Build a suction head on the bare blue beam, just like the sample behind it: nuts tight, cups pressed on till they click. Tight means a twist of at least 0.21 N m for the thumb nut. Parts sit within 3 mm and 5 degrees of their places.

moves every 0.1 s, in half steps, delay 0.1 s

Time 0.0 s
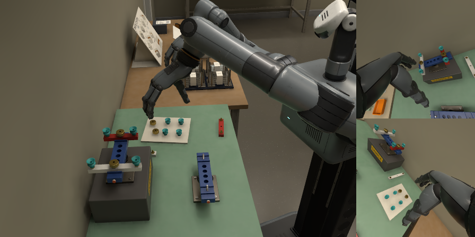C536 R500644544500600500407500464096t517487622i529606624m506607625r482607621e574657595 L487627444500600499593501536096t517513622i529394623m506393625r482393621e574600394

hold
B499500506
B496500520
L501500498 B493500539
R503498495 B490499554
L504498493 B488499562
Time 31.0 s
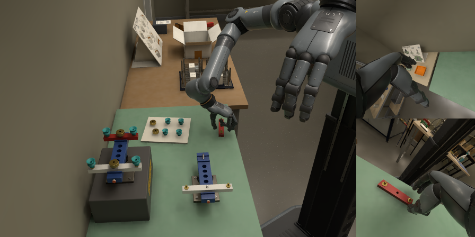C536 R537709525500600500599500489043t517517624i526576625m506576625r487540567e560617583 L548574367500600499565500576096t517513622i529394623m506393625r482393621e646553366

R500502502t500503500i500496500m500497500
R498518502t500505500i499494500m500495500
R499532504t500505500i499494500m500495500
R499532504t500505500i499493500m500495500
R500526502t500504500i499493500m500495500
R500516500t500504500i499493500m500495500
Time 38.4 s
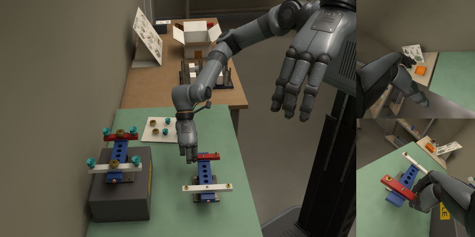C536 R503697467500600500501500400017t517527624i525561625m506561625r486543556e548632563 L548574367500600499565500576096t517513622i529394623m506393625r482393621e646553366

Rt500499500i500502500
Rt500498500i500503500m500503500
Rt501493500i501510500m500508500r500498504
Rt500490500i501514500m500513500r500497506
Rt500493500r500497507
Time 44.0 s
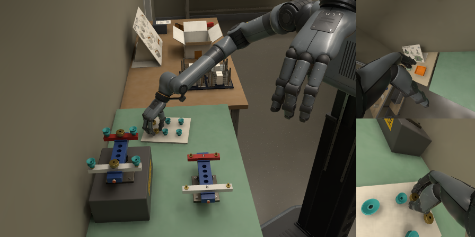C536 R466714530500600500421500439022t517525623i525563625m506565624r487540567e561630577 L548574367501600499565500576096t517513622i529394623m506393625r482393621e646553366

Rt501517496i500496498m500493498
R502492500500496500500t502517496i499493498m500491498r500500497
R502482498500488500500t502520494i499491497m500490496r500500497
R505466493500464500500t502521494i499489497m500488496r500500497
R512452482500442500500m500488495r500500497
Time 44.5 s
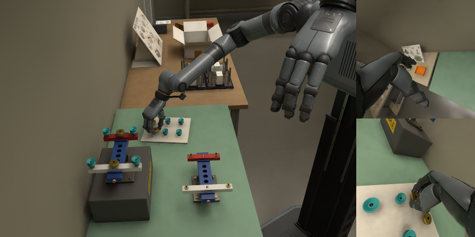C536 R467712530500600500426500433019t517529623i525564624m506564625r487540562e560629577 L548574367500600499565500576096t517513622i529394623m506393625r482393621e646553366

R522442469500430500500t503522493r500500497
R531442458500426500500t503525491i499488496m500487494
R538446451498426498500t504528489i499486495m500485493r500501498
R542454445498428498500t504529489r500501498
R545462440500428498500
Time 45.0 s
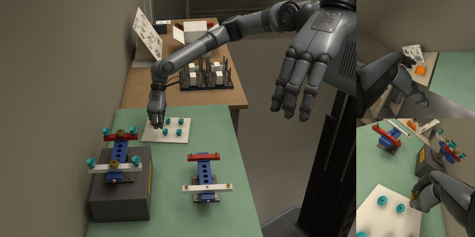C536 R474697520500600500481500402018t517529623i525564624m506564624r487541558e555622577 L548574367500600499565500576096t517513622i529394623m506393625r482393621e646553366

R547468440500426498500m500484493r500501499
R547470438500426498500
R548474436500428500500
R550476435500428500500
R550478435500428498500
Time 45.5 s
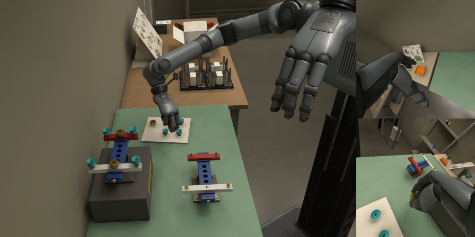C536 R487689503499600500547500412018t517529623i525563624m506564624r487542557e547623569 L548574367501600499565500576096t517513622i529394623m506393625r482393621e646553366

R550480435500428498500e463502446
R550484433500428500500
R550486433500428500500
R550488435500428500500
R550490435500430500500
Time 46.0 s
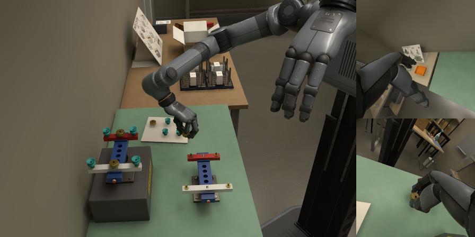C536 R500685485500600500592500462018t517529623i525563624m506564624r487542557e538625554 L548574367501600499565500576096t517513622i529394623m506393625r482393621e646553366

R550494433500438500500e476498434
R547502440500462500500e480492450
R540508449e488496467
R528514466500500498500
R516516480
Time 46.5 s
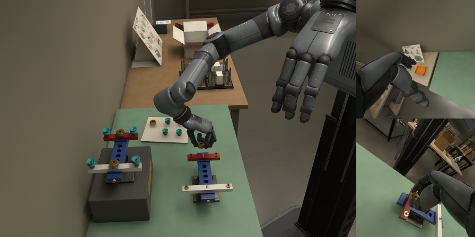C536 R512685469500600500600500498018t517529623i525563624m506564624r487542557e533625540 L548574366501600499565500576096t517513622i529394623m506393625r482393621e646553366

R509518491
R504516498
R500510500
R500504500
R500502500
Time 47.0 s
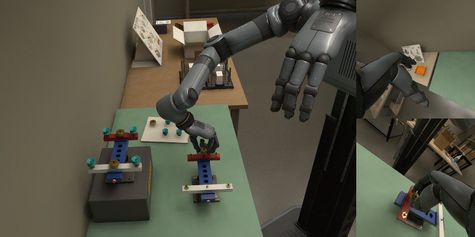C536 R514689467501600500600499498018t517529623i525563624m506564624r487542557e533627538 L548574367501600499565500576096t517513622i529394623m506393625r482393621e646553366

hold
hold
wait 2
R498500502
R495502505
R497504504
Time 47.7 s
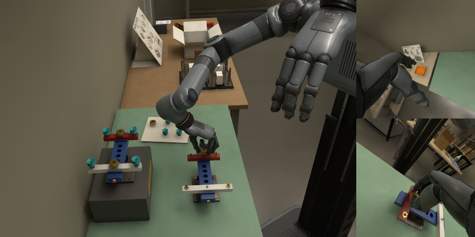C536 R513690468500600500600500497018t517529623i525563624m506564624r487542557e534627538 L548574367500600499565500576096t517513622i529394623m506393625r482393621e646553366

R500506502
R502506500
R502506498
R504504498
R504506498
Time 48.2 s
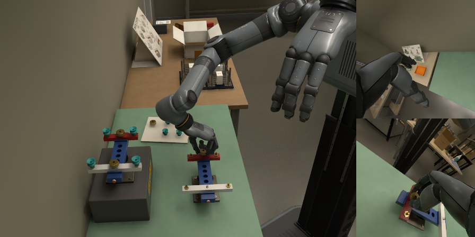C536 R513691468500600500600500497018t517529623i525563624m506564624r487542557e534628538 L548574367500600499565500576096t517513622i529394623m506393625r482393621e646553366

R502508500
R500508500
R502506500
hold
hold
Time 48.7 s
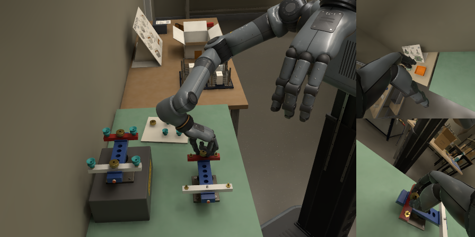C536 R513692468500600500600500498018t517529623i525563624m506563624r487542557e534628537 L548573367500600499565501576096t517513622i529394623m506393625r482393621e646553366

hold
R502504500502542500500
R502502500502586500500
R502502502500604500500
R500500502500606500500
R500500500500606500500
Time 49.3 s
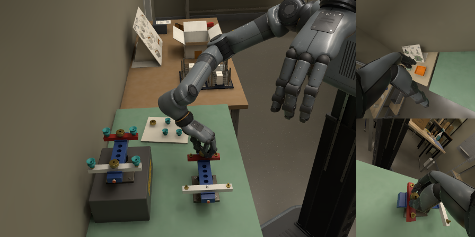C536 R513692468500600500586500450018t517529623i525563624m506563624r487542557e539630549 L548574367500600499565500576096t517513622i529394623m506393625r482393621e646553366

R500500500500604500500
R500500500500604500500
R500500500500606500500
R500500502498606500500
R500498502498604500500
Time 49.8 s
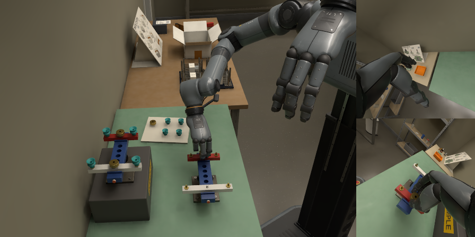C536 R514693467500600501507501400018t517529623i525563624m506563624r487542557e552631568 L548574367500600499565500576096t517513622i529394623m506393625r482393621e646553366

R498498502500604500500t505529489m500484492r500501499e588584491
R498498502500606500500
R497498504500606502500
R497498504500606502500
R497498504502606500500
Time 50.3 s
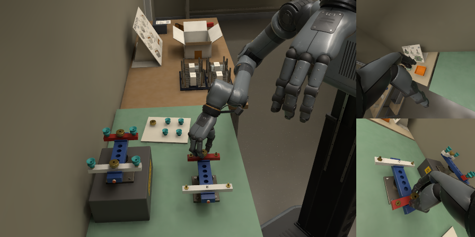C536 R514693467501600500422501438018t518529624i525564624m506563624r486543556e573651563 L548574366501600499565500576096t517513622i529394623m506393625r482393621e646553366

R497498504502606500500e534550401
R497500506502604500500
R497500506502602500500t501529489m500486494
R497500506502600500500
R497500506504590500500e500506399
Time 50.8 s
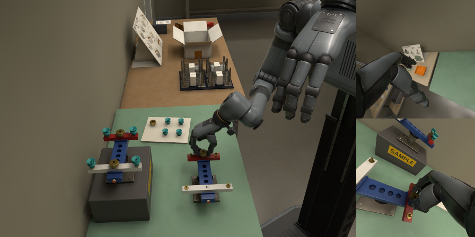C536 R514693467501600499405501531017t520528624i525563624m506561623r486543556e583664536 L548574366500600499565500576096t517513622i529394623m506393625r482393621e646553366

R499500506504558500500
R499500506502526500500
R497500506500508500500
Rt501530488m500487493
hold
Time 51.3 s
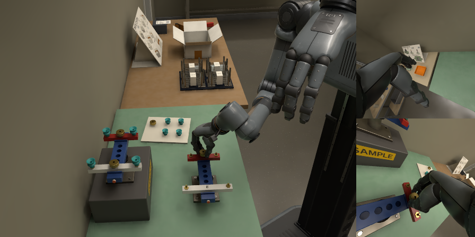C536 R514692467500600500429500571017t519528624i525563624m506561624r486543556e584665521 L548574366501600499565500576096t517513622i529394623m506393625r482393621e646553366

hold
R499500504t500523493i499490497m500490496
R500498500500494500500t500508498i500497499m500496499
R500498498500482500500t500499500i500501500m500501500
R500498498500466500500i500501500
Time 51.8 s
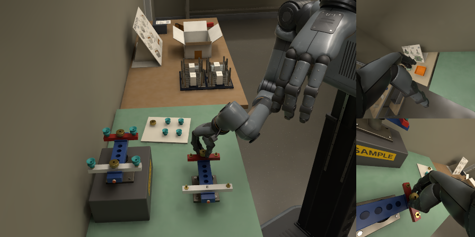C536 R514692467500600500428500569019t518527624i525563624m506562624r486543556e584665521 L548574367501600499566500576096t517513622i529394623m506393625r482393621e646553366

R500498496500438500500t500498500i500502500m500501500
R501498496498410500500t500498500i500502500m500502500e490492600 L502500500
R502498498498398500500t500495500i501505500m500505500r500499502 L502500500
R502500502498396500500t499496500m500506500r500499505
R502500502498396500500t499499500i500504500m500506500r500499505e473458610
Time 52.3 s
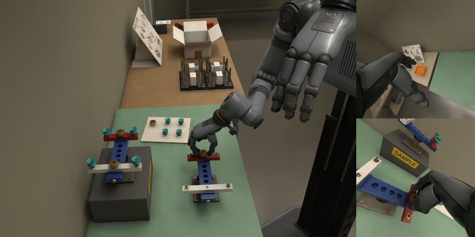C536 R514692466500600501400500505028t518522624i525568624m506567624r487542557e582663540 L548574367500600499566500576096t517513622i529394623m506393625r482393621e646553366

R502500500498398500500m500503500r500499505
R502500500498398500500r500499505
R502498500498396500500m500499500r500499505
R502498502498398498500
R500498502498398498500 L498500500
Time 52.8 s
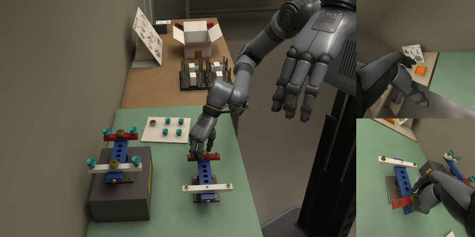C536 R514693466499600501440501420032t517522624i526570624m506571624r487541565e570648565 L548574367500600499565500576096t517513622i529394623m506393625r482393621e647553366

R498500502498398498500r500500501
R496500502498398498500
R496498502498400498500e433458466
R498496500498398498500
R500498500498396498500
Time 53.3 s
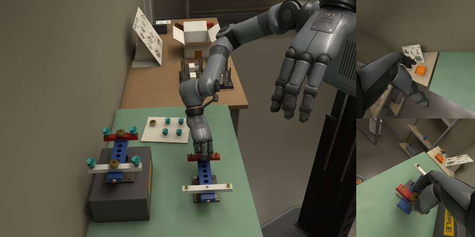C536 R514693468499600501529501404031t517522624i526570624m506570624r487540567e548628567 L548574367501600499565500576096t517513622i529394623m506393625r482393621e646553366

R500498500500398498500
R500498500500398498500
R498498498500396498500
R498498498500398498500
R500498500500398500500
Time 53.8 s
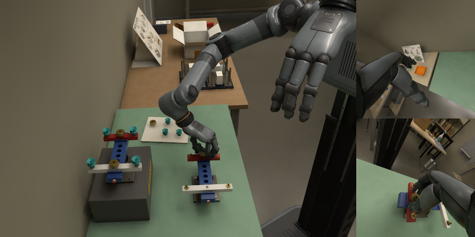C536 R513693468500600499595500470031t517522624i526570624m506570624r487540567e537628547 L548574367501600499565501576096t517513622i529394623m506393625r482393621e646553366

R500498500502396500500e476482422
R500498498502404500500e472462433 L502498502
R500496498502440500500
hold
Re496492497
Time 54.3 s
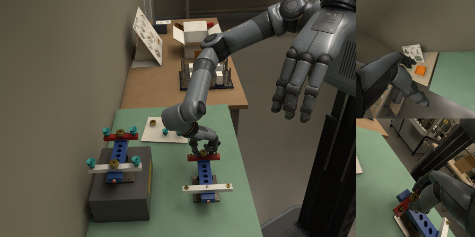C536 R513692468501600500591499542031t517522624i526570624m506570624r487540567e530623530 L548574366501600499565500576096t517513622i529394623m506393625r482393621e646553366

hold
hold
Rt499504499i500498500m500498500
Rt499506499i500496500m500496500
R500500500500502500500t500506500m500496500
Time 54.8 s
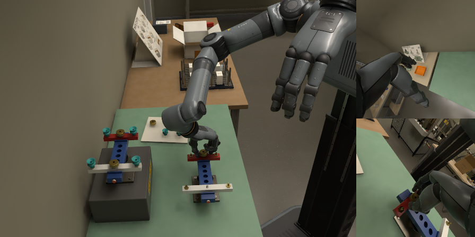C536 R513692468500600501591499542029t517524624i526569624m506569624r487540567e529622529 L548574367500600499565500576096t517513622i529394623m506393625r482393621e646553366

Rt500499500i500496500m500496500
R502500502500504500500t501500500i500501500m500501500
R502500502500512500500t501507498i500498499m500498499r500500499
R500500502500546500500t502518495i500494498m500494497r500500497
R500500502500584500500t503527491i499488496m500489495
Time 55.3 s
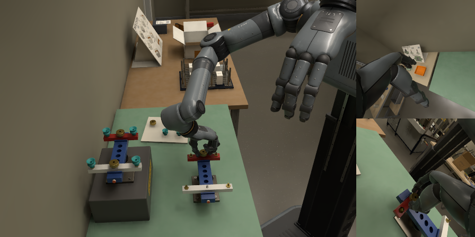C536 R513692468500600500594500534023t517525623i525566624m506565624r487540566e529622530 L548574367500600499565500576096t517513622i529394623m506393625r482393621e646553366

R502500504500604500500t504530489i499487496m500489495r500500497
R504498503500606500500t504528490i499487496m500489496r500500497
R504498503500606500500r500500497e527494589
R504498501500606498500t504526491m500490497r500500497
R506498501500606498500t504523492i499489497m500491497r500500497
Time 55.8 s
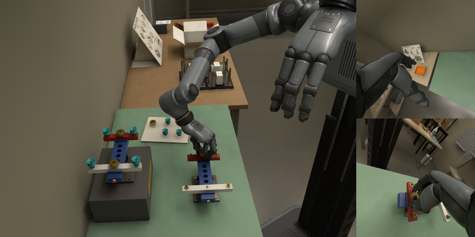C536 R513693468499600501582501443018t515529623i525564624m506564623r487541561e535623549 L548574367501600499565500576096t517513622i529394623m506393625r482393621e646553366

R504498500500606500500t504521493i499490497
R504500500500602500500t505519494i499491498m500492497r500501497
R506500499500598500500t504517495i499492498m500493498e553516558
R504498500498596500500t504516496m500494498e572556544
R504496498498594500500t503515496r500501499
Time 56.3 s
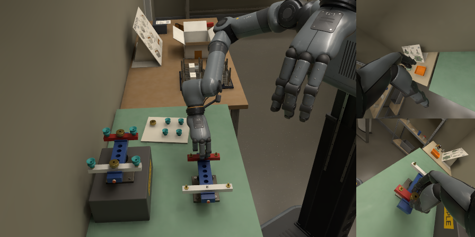C536 R513693468500600501501501400019t516529623i525565624m506564624r487541557e546621568 L548574367501600499565500576096t517513622i529394623m506393625r482393621e646553366

R504496498498596500500i499492498e579586506
R502496498500602502500t503514496m500495498
R500496498500608502500i499493498r500501500
R500496498500608502500t502513496
R500496498500608502500
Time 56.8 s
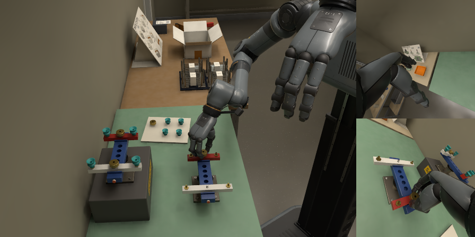C536 R514693467501600500420501440019t517528623i525565624m506564623r486543556e567645567 L548573367501600499565500576096t517513622i529394623m506393625r482393621e646553366

R498498498502608500500
R498498498502608500500t502514496i499492498e525552390
R498496498502606500500t502516495m500495498
R500496498502582502500t502518495i499490497m500493498
R500496498502540502500
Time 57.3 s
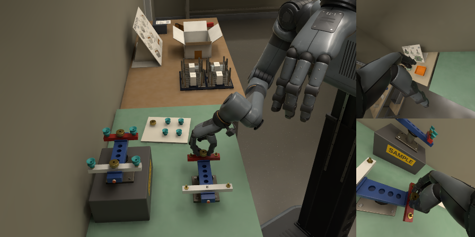C536 R514693467501600499405501533019t517528623i525565624m506563623r486543557e578662541 L548574367500600499565500576096t517513622i529394623m506393625r482393621e646553366

hold
R500496500500502500500
hold
R500496498500500500500t501509498i500496499m500497499
R500496498500498500500t499500500i500499500m500501500
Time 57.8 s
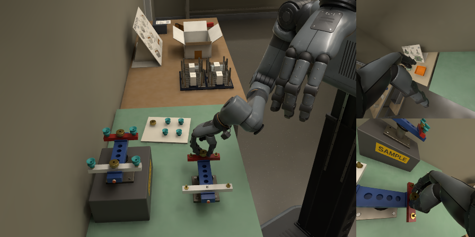C536 R514693467500600500409500542019t516528623i525565624m506563624r486543557e579663535 L548574367501600499565500576096t517513622i529394623m506393625r482393621e646553366

R502496498500488500500t500499500i500501500
R502496498500476500500t500499500i500502500m500502500
R502500500500454500500t500498500i500502500m500502500
R500500500498424500500t500497500i500503500m500502500e483474587
R502500502498404500500i500502500m500502500
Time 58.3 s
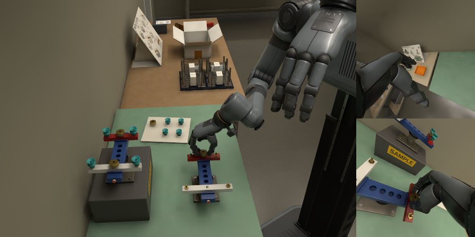C536 R514692466500600500401500516025t516525624i525567624m506567624r486543557e578662540 L548574367500600499565500576096t517513622i529394623m506393625r482393621e646553366

R502500502498398500500m500502500
R500500502498398500500t501499500i500501500m500502500r500498504e459432596
R502500502498396500500i500501500m500502500r500499505
R502498502498396500500i500502500r500499505
R500500500498398500500r500499506
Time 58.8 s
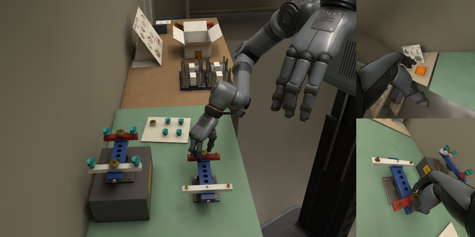C536 R514693467500600501430501428029t517523623i526569624m506569624r487542560e568646566 L548573367500600499565501576096t517513622i529394623m506393625r482393621e646553366

R498500500498400500500m500501500
R499500504498404498500r500499504e419408498
R497500504500406498500
R496500502500404498500
R498498500498402498500
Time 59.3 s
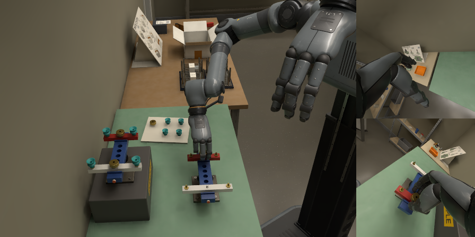C536 R514693468499600501514501401031t517523623i526571624m506571624r487540566e547623569 L548574367500600499565501576096t517513622i529394623m506393625r482393621e646553366

R500496500498398498500
R500498500500396498500
R500498500502396498500
R500498500502396500500
R498500500500396500500
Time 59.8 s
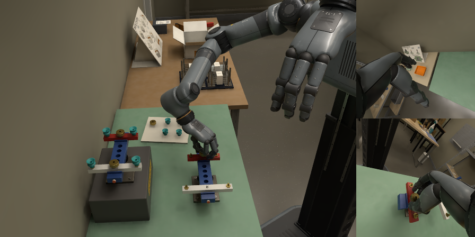C536 R514693468499600500589500454031t517523623i526571624m506571624r487540566e536624551 L548574367500600499565501576096t517513622i529394623m506393625r482393621e646553366

R498500500502396500500
R500498500502396500500
R500498500502410500500e482484438
R498498500502448500500
R498498500
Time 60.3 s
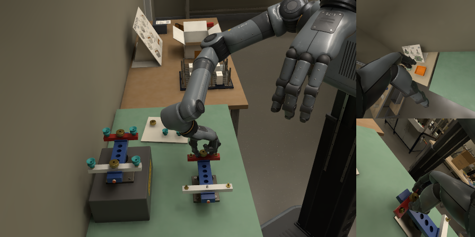C536 R513692468500600499592500540031t517523623i526571624m506571624r487540566e530623531 L548574366501600499565500576096t517513622i529394623m506393625r482393621e646553366

hold
hold
Rt500504500i500497500m500497500
R502500500500502502500t500505500i500496500m500496500
Ri500496500m500496500
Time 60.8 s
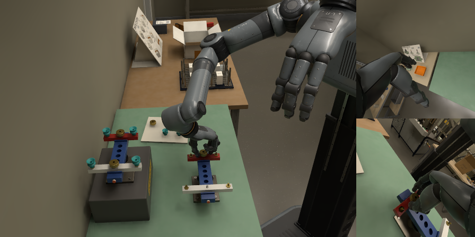C536 R513692468500600500591500542028t517525624i526569624m506569624r487540566e530622529 L548574367500600499565500576096t517513622i529394623m506393625r482393621e646553366

R500500500500502500500t500499500i500496500m500496500
R500498500500504498500t500501500i500498500m500499500
R502498502500512500500t500508498i500498499m500498499r500500499
R502500502500546500500t501518495i500494498m500494497r500500497
R502500502500584500500t503527491i499490497m500490496
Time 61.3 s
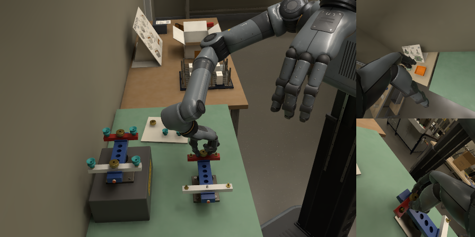C536 R513692468500600500594500534022t517526624i525564624m506565624r487540566e530622530 L548574367501600499565500576096t517513622i529394623m506393625r482393621e646553366

R502500504502602500500r500500497e515500573
R504500503500606498500i499490497m500491497r500500497
R504500501500608498500t504523492
R504500501500608498500t504522493m500491497r500500497
R504500500500606500500t504520494i499491498m500492497r500500497
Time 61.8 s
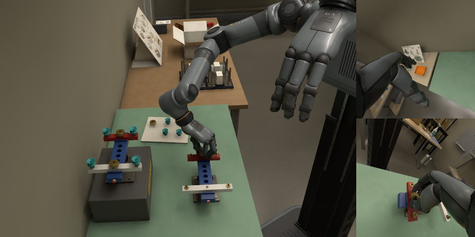C536 R513693468500600501582501442018t516529623i525564624m506564623r487540561e535623549 L548574367501600499565500576096t517513622i529394623m506393625r482393621e646553366

R504500500500604500500t504519495i499492498e536476582
R504500500500604500500t504517495m500493498r500501498
R506500499500600500500t503515496i499493498m500494498r500501498e555518558
R504500500498596500500t503514496m500495498e576562545
R502498498498596500500t502513496i500494498r500501499
